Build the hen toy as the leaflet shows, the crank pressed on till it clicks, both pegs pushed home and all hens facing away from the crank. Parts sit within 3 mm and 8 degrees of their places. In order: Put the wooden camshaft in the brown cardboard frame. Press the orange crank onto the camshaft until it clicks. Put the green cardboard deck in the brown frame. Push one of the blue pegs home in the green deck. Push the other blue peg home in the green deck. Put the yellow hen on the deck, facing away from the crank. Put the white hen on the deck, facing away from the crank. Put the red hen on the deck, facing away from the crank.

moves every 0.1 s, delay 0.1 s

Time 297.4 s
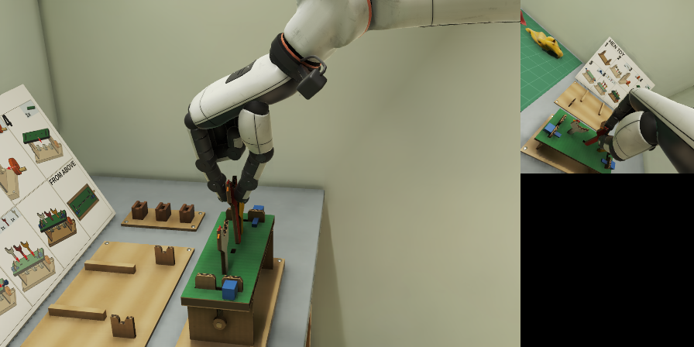C524 R491581422500599514403496523000t521554676i523577678m509564589r486561579l469559572e622518377

R500500501
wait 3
R500500500
R500501500500499501500
R501503500500499502500
R501503501500499503500
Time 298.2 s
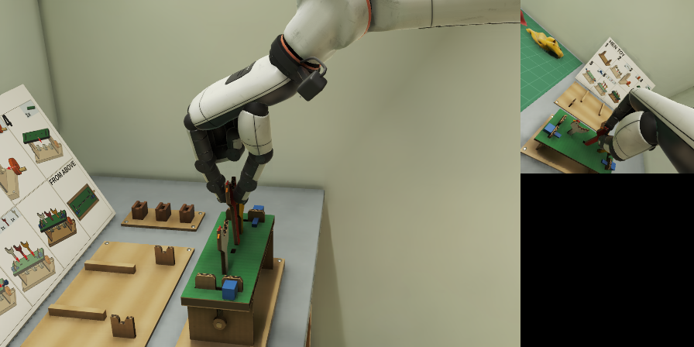C524 R491581422499599514403495522000t521554676i523577678m509564589r486561579l469559572e622518377

R501503501500499504500
R501503501501499504500
R501502500501499503500
R501502500500499502500
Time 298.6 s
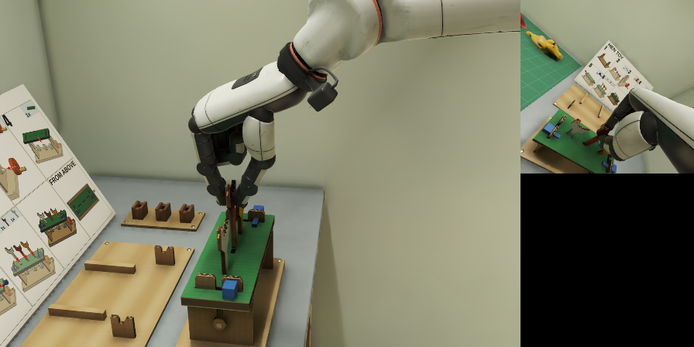C524 R491583422493599515403490521000t521554676i523577678m509564589r486561579l469559572e624518376

R501501500
R500501500
hold
hold
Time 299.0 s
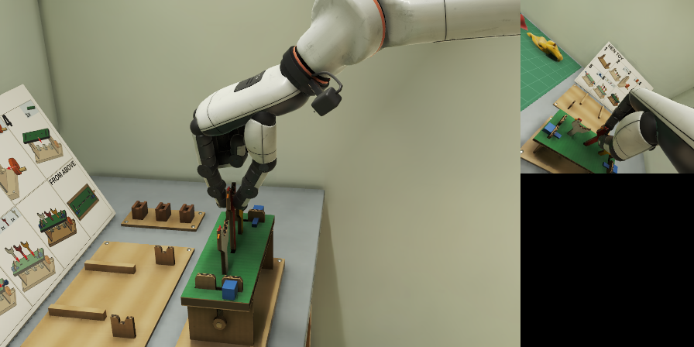C524 R490583422492599515403489520000t521554676i523577678m509564589r486561579l469559572e625519375

hold
R501500500
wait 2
R500501500
hold
R501502500
hold
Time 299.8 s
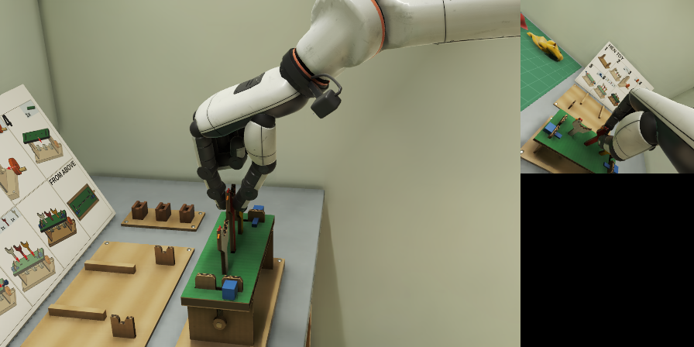C524 R490584422492599515403489520000t521554676i523577678m509564589r486561579l469559572e625519375

R500501501
R500501501
hold
R501501500
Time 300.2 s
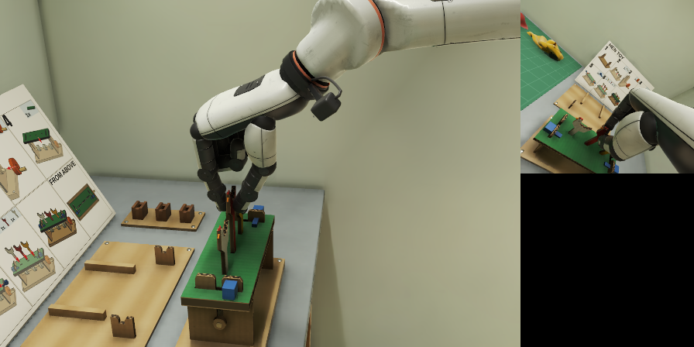C524 R491585422492599515403489520000t521554676i523577678m509564589r486561579l469559572e625519375

hold
R500501500
hold
hold
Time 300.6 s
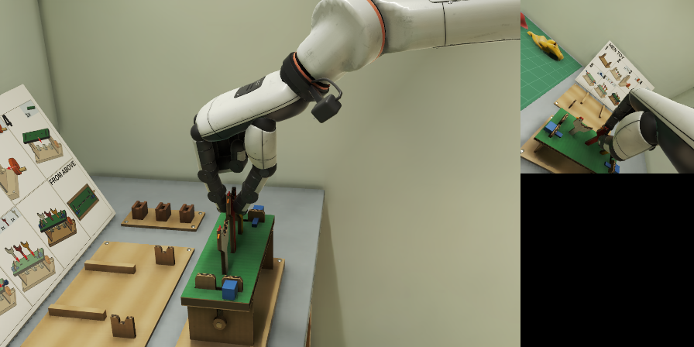C524 R491585422492599515403489520000t521554676i523577678m509564589r486561579l469559572e625519375

hold
R501501500
hold
R500502501
R500503501
